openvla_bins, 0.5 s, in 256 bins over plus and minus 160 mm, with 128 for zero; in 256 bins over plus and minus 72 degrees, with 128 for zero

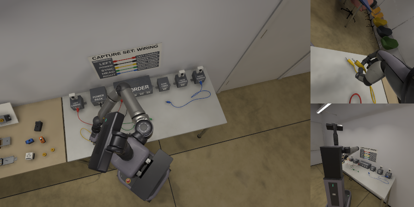R -415 265 1435, -2 38 93, -50 80 -34, 0, tips 14 30 89, 15 48 91, 6 37 53, -9 36 47. Base. Camera 1514, 1 -38 -93

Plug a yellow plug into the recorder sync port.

157 99 127 131 120 104 1 128 128 128 128 128 128 128 128 128 128 128 128 128 128 128
